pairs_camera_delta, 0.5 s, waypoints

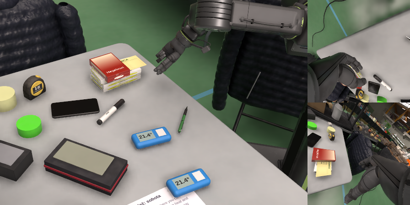R 9 -397 1337, -5 78 62, -98 -15 10, 81, tips 13 -10 103, 18 89 104, 3 89 105, -11 90 102, -24 88 86. L 18 -113 1310, -70 64 -30, 19 -24 -95, 24, tips 13 -21 105, 20 -58 105, 5 -58 105, -8 -34 56, -18 -33 50. Camera 817, 6 -78 -62

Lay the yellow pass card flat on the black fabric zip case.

R: position x=+0 y=+0 z=+0 rotation rx=-0.1 ry=-0.1 rz=+0.0 | L: position x=-6 y=-50 z=+104 rotation rx=-26.6 ry=+22.0 rz=+14.8 grip=-1 thumb thumb_x=+0 thumb_y=+0 thumb_z=+0 index index_x=+0 index_y=+1 index_z=+0 middle middle_x=+0 middle_y=+1 middle_z=+0 ring ring_x=+0 ring_y=+1 ring_z=+0 little little_x=+0 little_y=+0 little_z=+0
